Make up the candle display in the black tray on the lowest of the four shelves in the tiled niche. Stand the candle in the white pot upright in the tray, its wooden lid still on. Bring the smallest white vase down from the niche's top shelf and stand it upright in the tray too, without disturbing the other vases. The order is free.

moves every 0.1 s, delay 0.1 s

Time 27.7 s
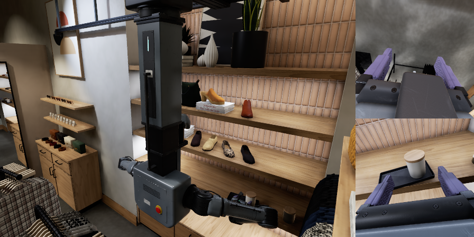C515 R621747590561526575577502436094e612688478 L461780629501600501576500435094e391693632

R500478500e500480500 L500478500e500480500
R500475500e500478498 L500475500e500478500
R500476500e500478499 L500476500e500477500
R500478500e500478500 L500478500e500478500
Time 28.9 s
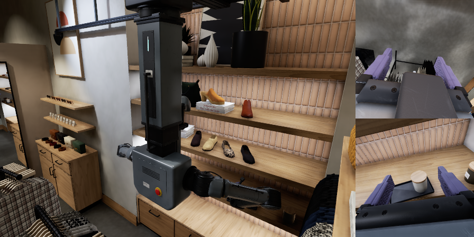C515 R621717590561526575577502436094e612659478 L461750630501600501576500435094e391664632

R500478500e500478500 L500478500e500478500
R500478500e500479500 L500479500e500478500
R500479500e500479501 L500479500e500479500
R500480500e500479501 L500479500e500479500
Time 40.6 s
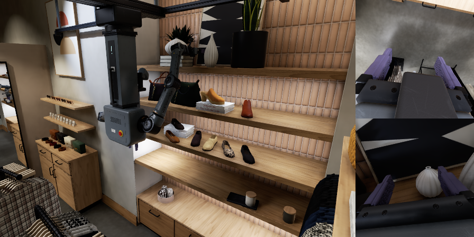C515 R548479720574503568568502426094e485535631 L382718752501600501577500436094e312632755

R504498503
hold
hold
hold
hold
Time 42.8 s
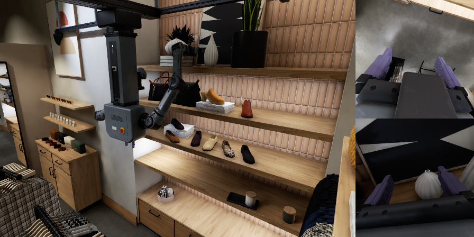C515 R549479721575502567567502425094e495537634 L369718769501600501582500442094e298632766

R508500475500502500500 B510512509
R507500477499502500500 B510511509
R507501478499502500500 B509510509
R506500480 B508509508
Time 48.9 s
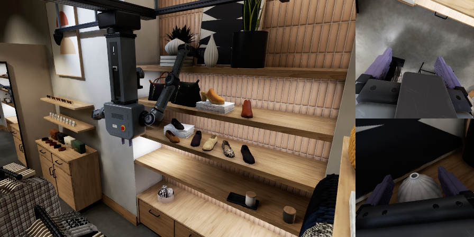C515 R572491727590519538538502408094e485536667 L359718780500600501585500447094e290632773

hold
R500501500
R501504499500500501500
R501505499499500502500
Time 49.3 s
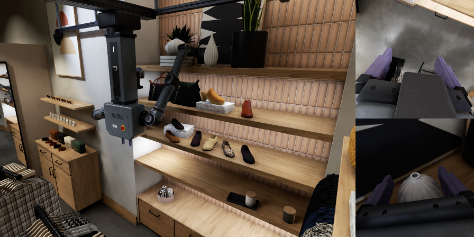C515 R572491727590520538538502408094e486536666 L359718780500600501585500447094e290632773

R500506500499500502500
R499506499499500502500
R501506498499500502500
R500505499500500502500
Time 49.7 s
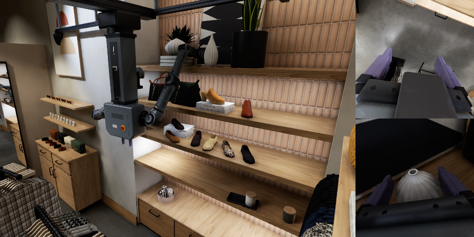C515 R572494727590523538538502408094e485536666 L359718780500600501585500447094e290632773

hold
R500502500
R500502500
R501502500499500501500
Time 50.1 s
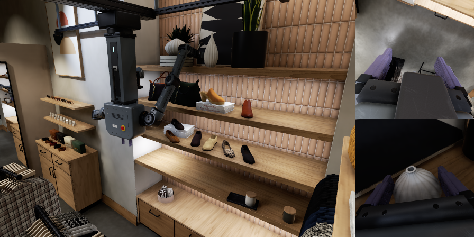C515 R572495727589524538538503408094e487536665 L359718780500600501585500447094e290632773

R501502500
R500502500
R500502499
R499502500
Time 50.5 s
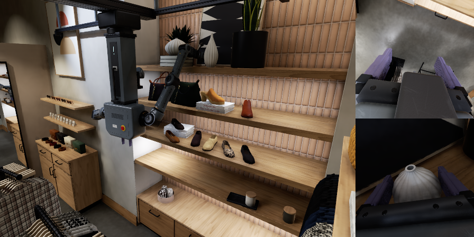C515 R572496726589525537538502408094e487536666 L359718780500600501585500447094e290632773

R500502500
R500502500
R500502501500500501500
R500502501
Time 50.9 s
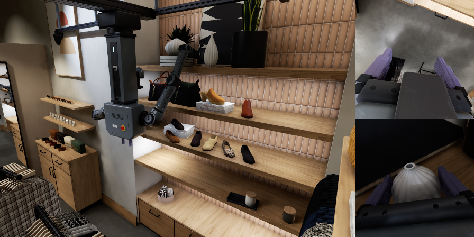C515 R572497726589525537538502408094e488537665 L359718780500600501585500447094e290632773

R500502501
R500502500
R500502500
R500502500
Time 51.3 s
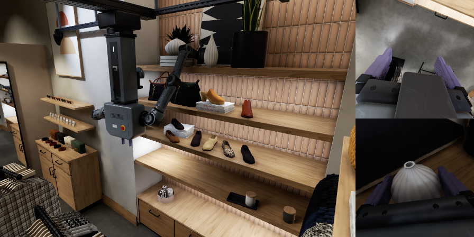C515 R572498727589526537538503408094e488537664 L359718780500600501585500447094e290632773

R500503500
R500502499500500501500
R500502500
hold
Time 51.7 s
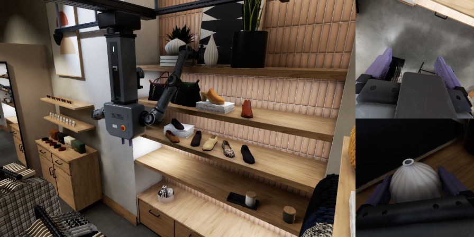C515 R572498726589527537538503408094e489537664 L359718780500600501585500447094e290632773

R501501500
hold
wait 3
R499501500
R499502500
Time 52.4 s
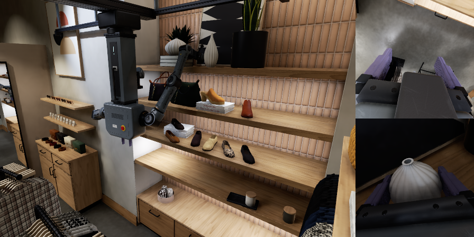C515 R572499727589527537538503408094e490537663 L359718780500600501585500447094e290632773

R500502500
R500502500
R500502500
hold
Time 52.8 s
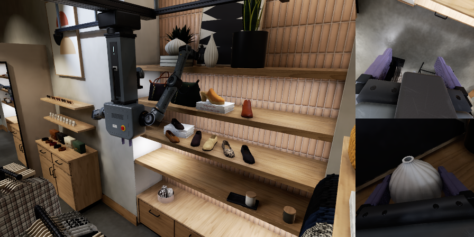C515 R572500727589527537538503408094e491538662 L359718780500600501585500447094e290632773

R500502500
hold
R500502500
hold
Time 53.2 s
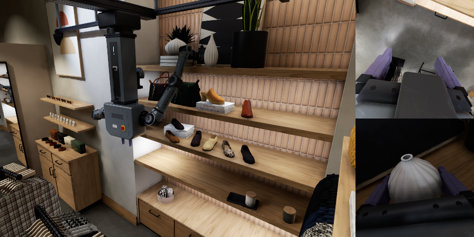C515 R572500727589527537538503408094e492538661 L359718780500600501585500447094e290632773

R500501501
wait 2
R500500500500500500460
R500500500500500500460
R500500500500500500460
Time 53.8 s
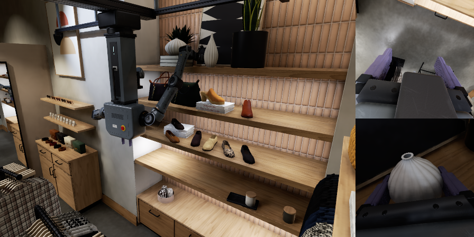C515 R572501727589527537538503408094e492538661 L359718780500600501585500447094e290632773

hold
R500500500500500500490
R500500500500500500490
R500500500500500500490
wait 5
R499498500
R499497499500500499500
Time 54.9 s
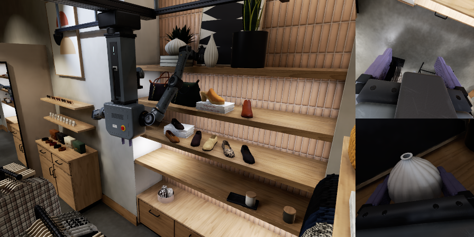C515 R572501727589527537538503408091e492538661 L359718780500600501585500447094e290632773

R499494499
R498492500500500499500
R497491500500500498500
R498490499501500498500
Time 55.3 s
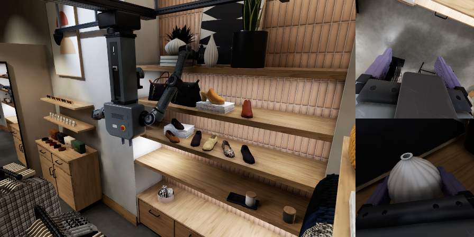C515 R571498727589525537538502408091e490537662 L359718780500600501585500447094e290632773

R499491499501500498500
R498492500
R499493500500500499500
R499494500501500499500
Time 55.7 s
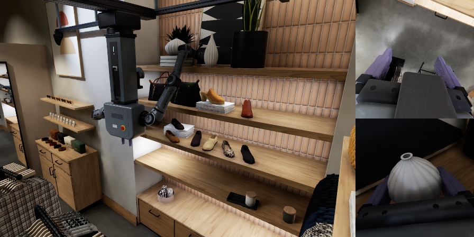C515 R571495727590523538538502408091e487536664 L359718780500600501585500447094e290632773

hold
hold
hold
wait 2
R499497499500500499500
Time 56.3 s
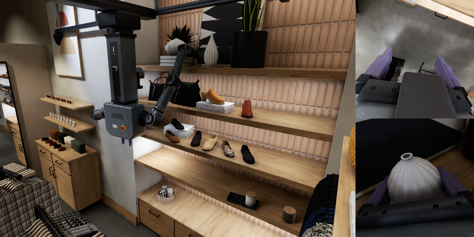C515 R571494727590522538538502408091e488536664 L359718780500600501585500447094e290632773

R497494499500499498500
R495492499501499497500
R493490499502498497500
R492489498502498497500
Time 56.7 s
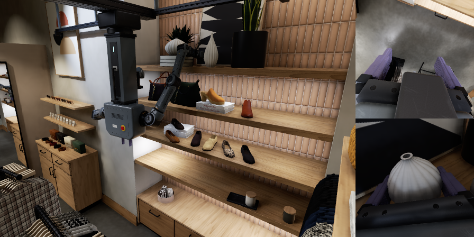C515 R569491726590518540540502408091e489536661 L359718780500600501585500447094e290632773

R492489499501498497500
R492489499501498496500
R492489499502497496500
R492488498502497497500
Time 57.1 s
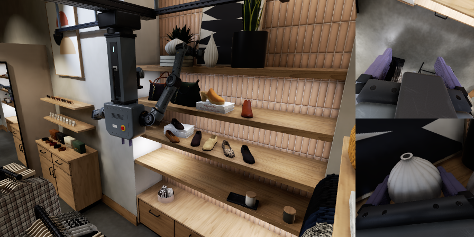C515 R565486726589512543543502410091e490536657 L359718780500600501585500447094e290632773

R492488498502498497500
R492489499502498496500
R493491499501497497500
R493494499501496498500
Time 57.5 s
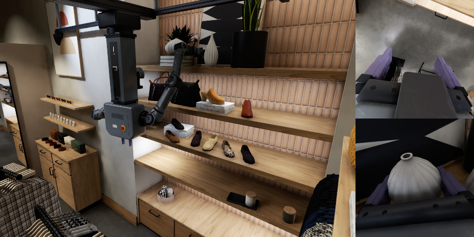C515 R562481725588507547547502412091e490536654 L359718780500600501585500447094e290632773

R493497499501495499500
R493499499500495499500
R491498499500495499500
R491498497501495500500
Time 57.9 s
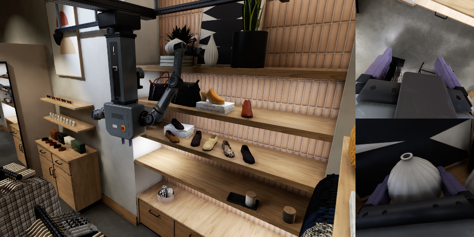C515 R558480725585505553553502415091e493537650 L359718780500600501585500447094e290632773

R492498497501494500500
R492499498500494499500
R492499499500495499500
R492498499500495499500
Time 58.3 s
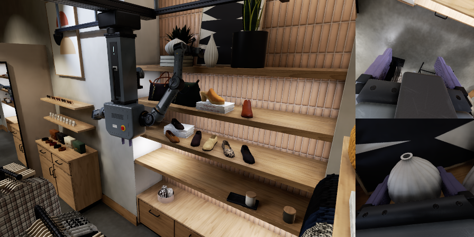C515 R554480724580504560560502420091e495539646 L359718780500600501585500447094e290632773

R493498499501494500500
R493498499501494500500
R492499499500495499500
R491499498500495499500
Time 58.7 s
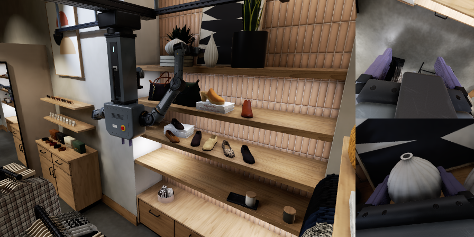C515 R551479723575503566566502425091e497540643 L359718780500600501585500447094e290632773

R492498499501495500500
R494498499500496500500
R496498499500497499500
hold
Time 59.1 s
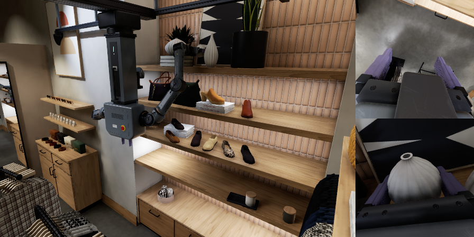C515 R548479723570502571571501429091e498541641 L359718780500600501585500447094e290632773

R499500500
hold
hold
B499500500
B493501500
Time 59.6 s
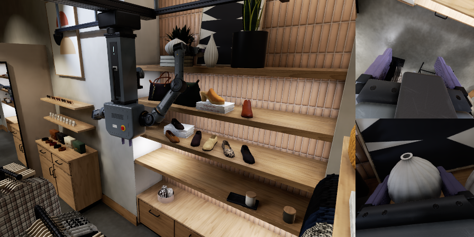C515 R548479723570502571571502430091e498541641 L359718780500600501585500447094e290632773

B481503500
B467505500
B455507500
B446508500
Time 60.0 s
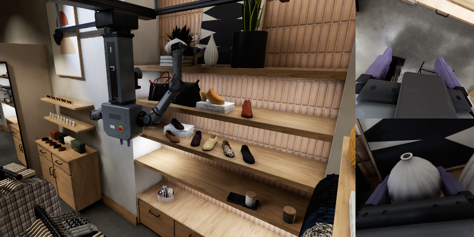C515 R541479715570502571571501430091e489541631 L353718773500600501585500447094e281632763

B441508500
B440508500
B443508500
B449508500
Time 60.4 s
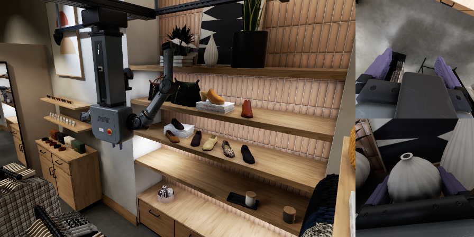C515 R524479695570502571571501430091e473541611 L336718752500600501585500447094e264632743

B457507500
B469505500
B482502500
hold
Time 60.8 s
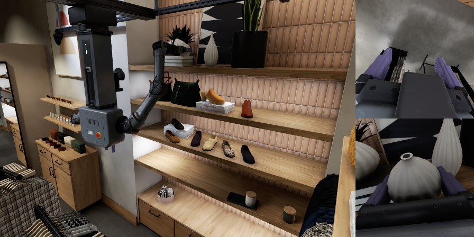C515 R513479682570502571571501430091e463541600 L324718739500600501585500447094e254632732

B499494500
B499487500
B496479500
R500499500 B493472500
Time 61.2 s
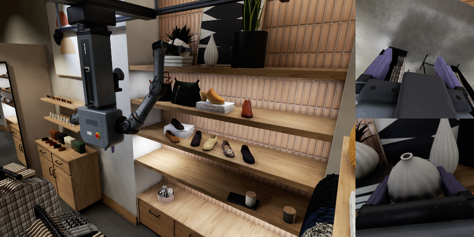C515 R516479679570502571571501430091e467541596 L327718737501600501585500447094e258632728

B491465500
B490459500
B489453500
B488448500
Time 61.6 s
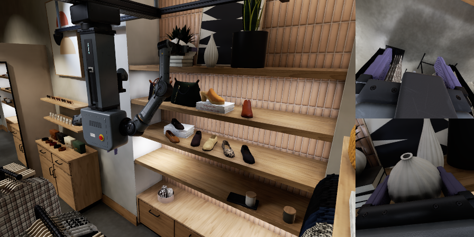C515 R527479667570502571571502430091e480541583 L339718725501600501585500447094e271632715

B487443500
B486439500
B485436500
B485434500
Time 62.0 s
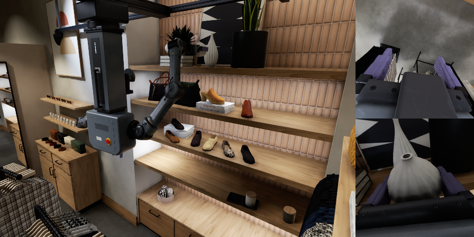C515 R546479648570502571571501430091e499541564 L357718706501600501585500447094e291632696

B485433500
B485432500
B484432500
B484433500
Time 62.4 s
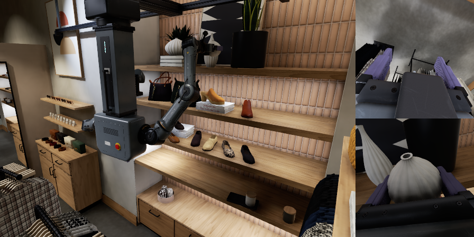C515 R568479627570502571571501430091e521541542 L379718684501600501585500447094e312632674

B485435500
B486437500
B487441500
B488445500
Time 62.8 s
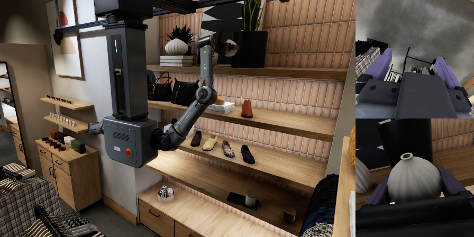C515 R589479606570502571571501430091e541541522 L400718664501600501585500447094e333632654

B489450500
B490456500
B491462500
B492468500
